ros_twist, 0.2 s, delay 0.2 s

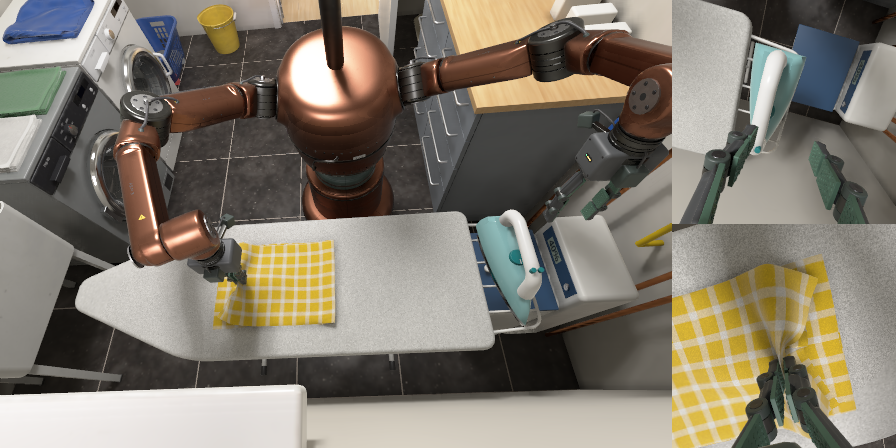R 702 -276 943, 0 0 -100, 0 -100 0, 3. L 656 466 1118, 14 0 -99, 0 100 0, 65. Camera 964 22 1730, -45 -5 -89, 3 100 -7

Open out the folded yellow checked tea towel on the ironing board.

right_twist: {linear: {x: 0.000, y: 0.000, z: 0.000}, angular: {x: 0.00, y: 0.00, z: 0.00}}
right_gripper: {position: 0.000}
left_twist: {linear: {x: 0.000, y: 0.000, z: 0.000}, angular: {x: 0.00, y: 0.00, z: 0.00}}
left_gripper: {position: 0.065}
